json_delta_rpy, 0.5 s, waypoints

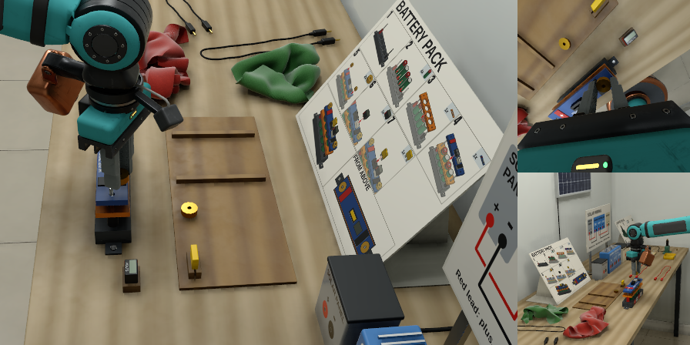R 606 -71 127, 0 0 -100, -43 -90 0, 25. Camera 648 -741 719, 17 74 -65, 99 -13 11

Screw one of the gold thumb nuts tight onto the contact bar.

{"arm": {"position": {"x": -15.4, "y": 2.5, "z": -3.6}, "rotation": {"roll": 0.1, "pitch": 0.5, "yaw": 4.8}, "grip": 0.00}}
